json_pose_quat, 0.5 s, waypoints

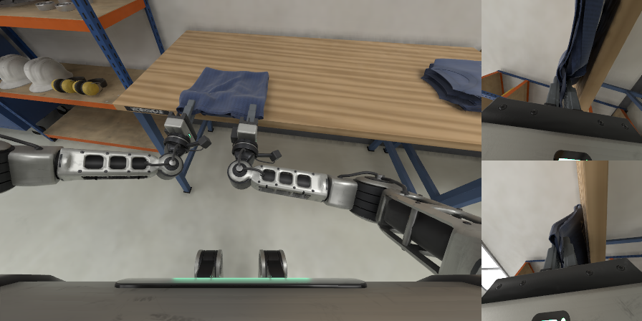R 524 -36 847, 97 -17 18, 18 -4 -98, 8. L 551 152 843, 97 -17 19, 18 -3 -98, 9. Base. Head 0 54. Camera 113 0 1163, 58 0 -81, 0 -100 0
{"right": {"position": [0.524, -0.036, 0.847], "rotation": [0.493, -0.412, 0.489, -0.590], "gripper": 0.008}, "left": {"position": [0.551, 0.152, 0.843], "rotation": [0.496, -0.410, 0.488, -0.589], "gripper": 0.009}, "base": [0.000, 0.000, 0.000], "head": [0.000, 0.949]}

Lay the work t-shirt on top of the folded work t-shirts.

{"right": {"position": [0.542, -0.037, 0.910], "rotation": [0.445, -0.464, 0.556, -0.527], "gripper": 0.005}, "left": {"position": [0.571, 0.150, 0.907], "rotation": [0.447, -0.464, 0.552, -0.530], "gripper": 0.005}}
